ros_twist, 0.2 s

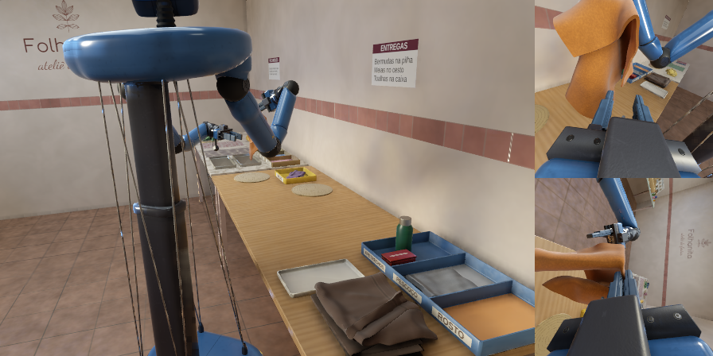R 598 -89 529, 21 87 -45, 11 44 89, 6. L 578 18 391, -29 -95 -14, -96 29 0, 36. Base. Camera -1156 -808 720, 90 35 -28, 35 -94 -4

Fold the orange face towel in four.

right_twist: {linear: {x: 0.000, y: 0.000, z: 0.000}, angular: {x: 0.00, y: 0.00, z: 0.00}}
right_gripper: {position: 0.007}
left_twist: {linear: {x: 0.000, y: 0.000, z: 0.000}, angular: {x: 0.00, y: 0.00, z: 0.00}}
left_gripper: {position: 0.036}
cmd_vel: {linear: {x: 0.000, y: 0.000}, angular: {z: 0.00}}
